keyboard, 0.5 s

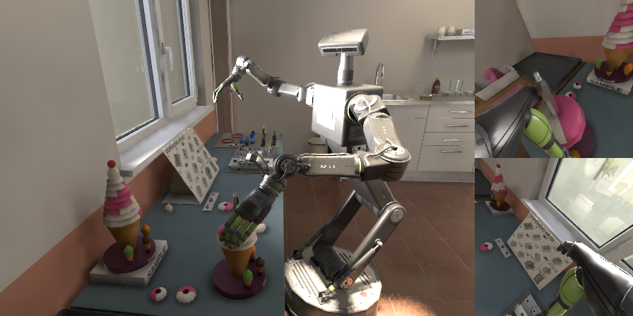R -51 233 1497, 5 98 -18, -95 -1 -30, 96, tips 15 -26 115, 21 119 116, 4 120 117, -13 120 113, -28 116 93. L -12 470 679, -30 94 18, 62 5 78, 96, tips 16 20 119, 21 -114 119, 4 -114 121, -13 -115 117, -28 -111 97. Base. Camera 648, -1 35 94, 100 4 0

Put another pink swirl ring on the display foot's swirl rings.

R> x1 L> d3 r20 s2
